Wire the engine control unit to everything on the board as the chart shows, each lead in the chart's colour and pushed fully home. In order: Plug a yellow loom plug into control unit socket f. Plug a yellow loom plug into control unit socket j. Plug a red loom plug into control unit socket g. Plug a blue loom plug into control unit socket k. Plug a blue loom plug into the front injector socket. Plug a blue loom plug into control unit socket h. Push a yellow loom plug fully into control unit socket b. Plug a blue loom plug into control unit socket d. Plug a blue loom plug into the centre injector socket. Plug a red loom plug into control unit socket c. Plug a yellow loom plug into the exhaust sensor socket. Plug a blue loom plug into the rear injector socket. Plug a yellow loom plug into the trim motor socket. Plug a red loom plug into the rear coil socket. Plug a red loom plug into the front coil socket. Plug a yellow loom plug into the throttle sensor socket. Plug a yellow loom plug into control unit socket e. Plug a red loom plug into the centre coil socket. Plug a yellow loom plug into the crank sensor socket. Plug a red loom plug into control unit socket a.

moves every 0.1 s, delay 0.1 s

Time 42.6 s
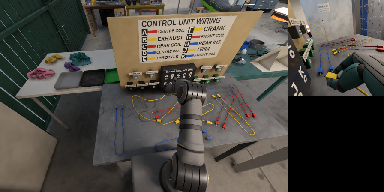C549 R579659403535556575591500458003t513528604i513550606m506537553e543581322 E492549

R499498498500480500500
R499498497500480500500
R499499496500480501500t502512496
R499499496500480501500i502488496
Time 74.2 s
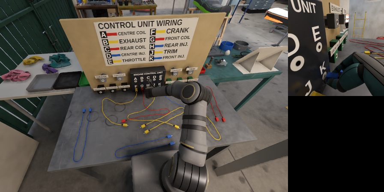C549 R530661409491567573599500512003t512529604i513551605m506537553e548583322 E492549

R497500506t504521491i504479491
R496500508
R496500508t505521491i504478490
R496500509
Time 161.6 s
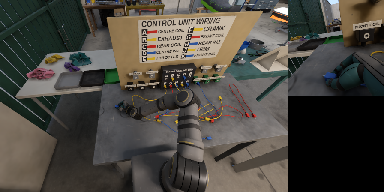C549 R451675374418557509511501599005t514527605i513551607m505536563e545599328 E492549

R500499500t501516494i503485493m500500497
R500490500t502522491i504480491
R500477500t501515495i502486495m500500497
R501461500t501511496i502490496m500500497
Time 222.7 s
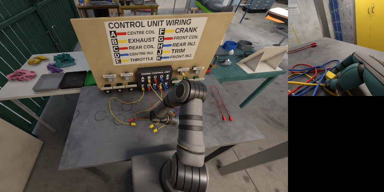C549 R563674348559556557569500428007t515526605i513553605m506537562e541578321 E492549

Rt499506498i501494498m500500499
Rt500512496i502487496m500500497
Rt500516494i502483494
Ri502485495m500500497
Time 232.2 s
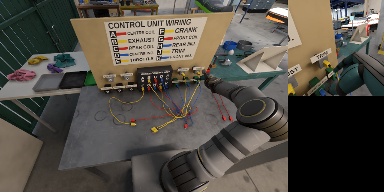C549 R591629401457562566584501555019t513517604i513562605m505537562e576567286 E492549

R489506484501478501500
R490506484501478501500
R489506484501478501500
R489506483501477501500
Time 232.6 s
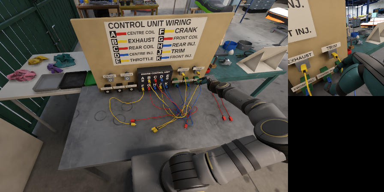C549 R586631394440561552565500576019t513517604i513562605m505537562e587576277 E492549

R488506484500477501500
R488507484500478501500
R488507484500478501500
R488507484500478501500
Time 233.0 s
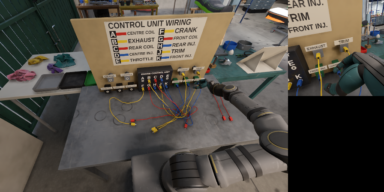C549 R582634387427560533542500591019t513517604i513562605m505537562e593585273 E492549

R488507484500478501500
R487508485500478501500
R486509484500478501500
R486509484500478501500
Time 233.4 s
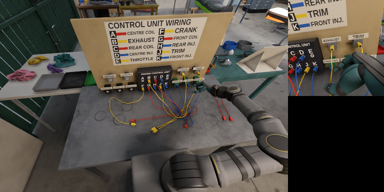C549 R577636380421560512515500599019t513517604i513562605m505537562e595591274 E492549

R486509484500478501500
R486509485500478500500
R486510485500478500500
R486510485499478501500
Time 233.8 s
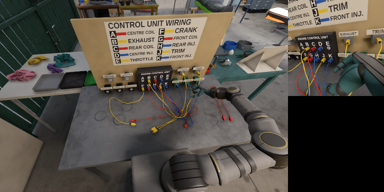C549 R572640373420559490487500599019t513517604i513562605m505537562e596596279 E492549

R487511484499478501500
R487511484499478501500
R486511484500478500500
R485512484500478500500
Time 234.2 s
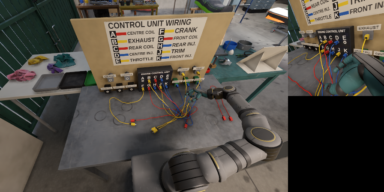C549 R567644366425558468460500592019t513517604i513562605m505537562e595600285 E492549

R485512484500479500500
R485512484499479500500e495511517
R486512484499478500500e494512518
R485513484499478500500
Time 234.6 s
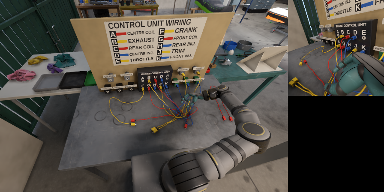C549 R562648360437558449437500578019t513517604i513562605m505537562e594603291 E492549

R485513484499478501500
R485512484499479501500
R486510486499481500500
R489508489500485500500
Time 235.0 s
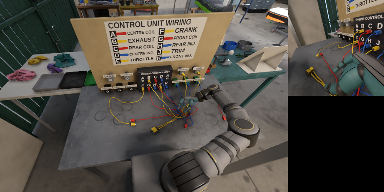C549 R558653353453557433418500557019t513517604i513562605m505537562e591607297 E492549

R492506492500489500500
R496503495
hold
hold
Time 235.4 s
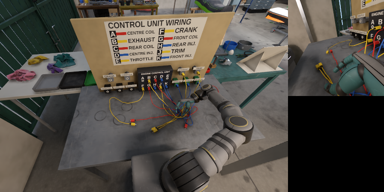C549 R555655349464557426410500544019t513517604i513562605m505537562e589608300 E492549

hold
B500499500
B500490500
B500475500
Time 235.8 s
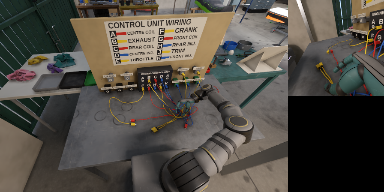C549 R555655349464557426410500544019t513517604i513562605m505537562e590608300 E492549

B500462500
B499458500
B499464500
B500479500
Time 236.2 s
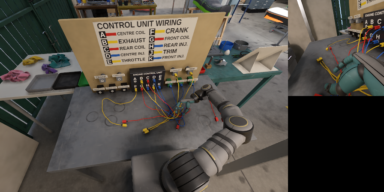C549 R555656349464557426410500544019t513517604i513562605m505537562e588608299 E492549

hold
hold
hold
hold
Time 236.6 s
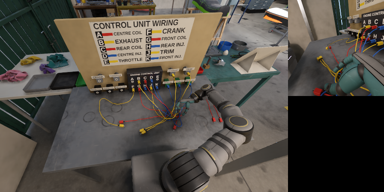C549 R555655349464557426410500544019t513517604i513562605m505537562e590608300 E492549

hold
hold
R498507497
R497514494
R497519493
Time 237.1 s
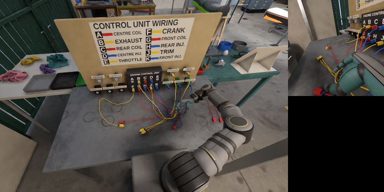C549 R555656349464557426410500544019t513517604i513562605m505537562e590608299 E492549

R498517494
R498511497
hold
hold
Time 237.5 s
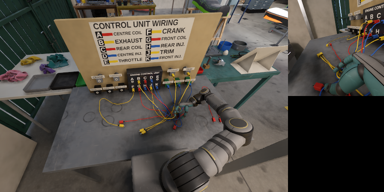C549 R554662346464557426410500544019t513517604i513562605m505537562e590610298 E492549

hold
R496502493500499500500t500502500i500498500
R493504485t500505500i500495500
R489509476500499500500
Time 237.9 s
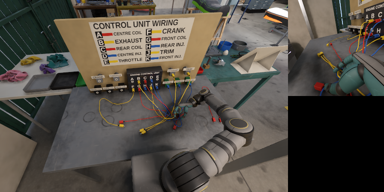C549 R553663344464557426410500543017t513519604i513560605m505537562e591609297 E492549

R488514473500499500500t500499500i500499500
R489520477t500504499i500495499
R493524485t500501500i500498500
R496522492t500504499i500496499
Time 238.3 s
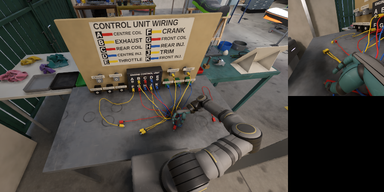C549 R549669336465557425409500542012t513522604i513556605m505537562e594609292 E492549

R498518496t500509498i501492498m500500498e501511500
R499510499t500500501i500499500m500500501e500507501
R499504500t500504499i500496499m500500499e500504501
Rt501509498i501491498m500500498e500500501
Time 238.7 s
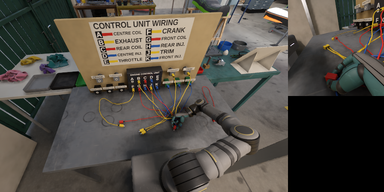C549 R548674335465556425409500542007t513525604i513552604m505536561e594612292 E492549

hold
Rt500505499i501495499m500500497
Rt500506499i501494499m500500497
Rt500507498i501494498
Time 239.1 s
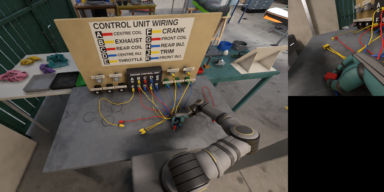C549 R548674335465557425409500542004t513527604i513550604m505537558e594612292 E492549

Rt500508498i501493498m500500497
Rt500509498i501492498
Rm500500498
Ri501491497m500500498
Rt501511497i502490497m500500498
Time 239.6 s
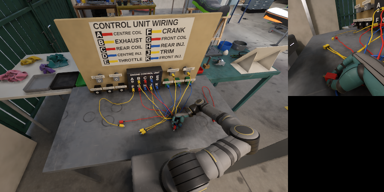C549 R548674335465557425409500542004t513527604i513550605m506537555e594612292 E492549

Rm500501498
Ri502489496
Rt501512496
Ri501488496
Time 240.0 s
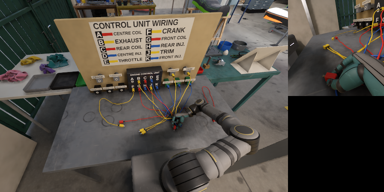C549 R548674335465557425409500542004t513527604i514550605m506538553e594612292 E492549

Rt501513496
hold
Ri502487495
Rt501514496
Ri502486495
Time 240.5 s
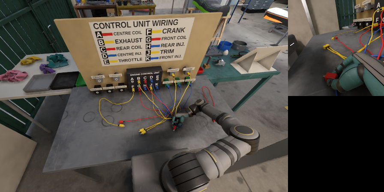C549 R548674335465557425409500542004t513528604i513550605m506538553e594612292 E492549

R499500499t501517494i503484493
R496497493500501500500t502523490i504478489
R490493485500502500500t503525489i505476488
R483485476500505500500t503525489
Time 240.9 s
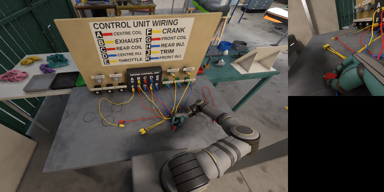C549 R548674334465557425410500543003t513528604i514550605m506538553e594612291 E492549

R479476471500507500500t503525489i504476488e510479465
R480465476500511500500e508474460
R483458486499514500500e504471462
R488457498499517500500t503526488e501474465
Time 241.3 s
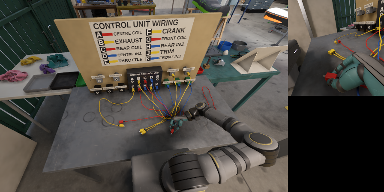C549 R541666325459557429413500550003t513528604i513549605m506538553e597604279 E492549

R492461506499518501500e499478470
R495466509500517501500
R497472510500515501500
R498479508500512500500
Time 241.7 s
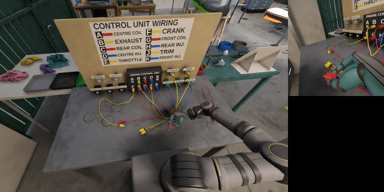C549 R537652326445557439426501567003t512528604i513550605m506538553e597595268 E492549

R499485506500509500500
R499491504
R499496502500502501500
hold
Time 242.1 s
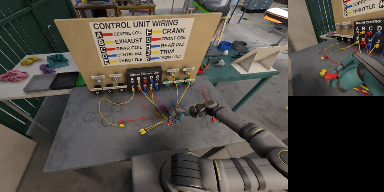C549 R536646328438557446435501576003t512529604i513550605m506538553e596591263 E492549

hold
hold
hold
hold
B500506500
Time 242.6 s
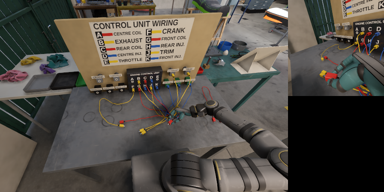C549 R536645328437557447435500576003t512529604i513550605m506538553e596592263 E492549

B500518500
R498500500 B500533500
B500546500
B500555500
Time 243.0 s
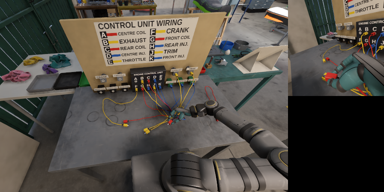C549 R536645328437556447435500576003t512529604i513550605m506538553e598592263 E492549

B500560501
B500563501
B500561500
B500556500
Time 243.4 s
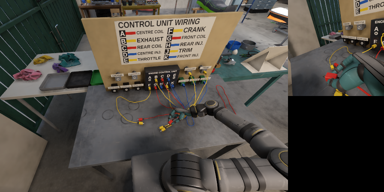C549 R536645328437556447435500576003t512529604i513550605m506538553e599592264 E492549

B500546500
B501535500
B501521500
Rt505525489i505475488
